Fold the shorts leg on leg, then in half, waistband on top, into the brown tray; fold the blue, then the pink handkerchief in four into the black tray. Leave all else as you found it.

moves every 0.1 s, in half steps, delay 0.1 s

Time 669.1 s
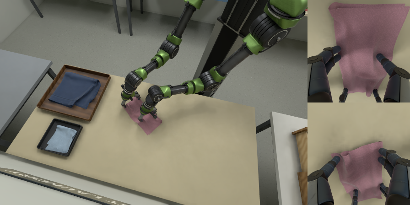C562 R470749382510599508579488560095t500443646i512555646m488555647e535693454 L499750357504600502422505437085t500552645i512450647m488450647e593699393

R488504493t500494499
R489502495t500497500
Rt500499500
R494502499t500500501
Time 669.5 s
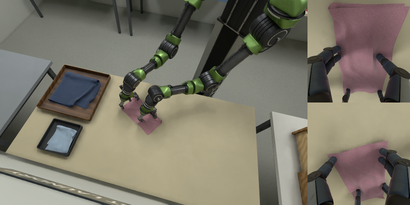C562 R468749381510599508579487560101t500437645i512555646m488555647e534692453 L499750356504600502422505437085t500552645i512450647m488450647e593699393

Rt500501500
R497502499t500501500
Rt500501500
Rt500501500
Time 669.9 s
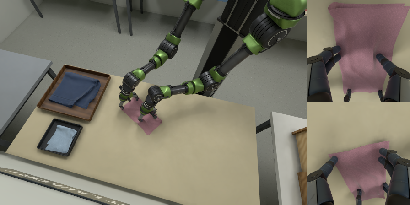C562 R468749381510599508579487560099t500440645i512556646m488555647e533691452 L499750356504600503422505437085t500552645i512450647m488450647e593699393

Rt500501500
Rt500501500
R502500503t500502500 L503498501
R502494503 L503494501
R501490502500500500500t500502500 L501488502500500500500
R500484500499500503500t500502500 L500482500498500501500
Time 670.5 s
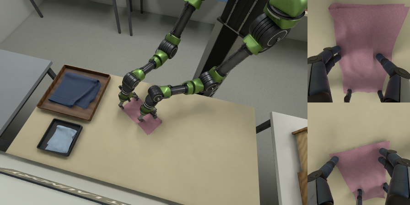C562 R467749381510599508579487560097t500442645i512556646m488555647e533691452 L499750356504600503422505437084t500551645i512450647m488450647e593699393

R499480498496500508500 L496480498496500505500t500500501
R499480498490500514500 L494480494492500510500t500501500
R498484497486500519500 L492482491490500514500
R497488495483500521500 L488486489488500515500
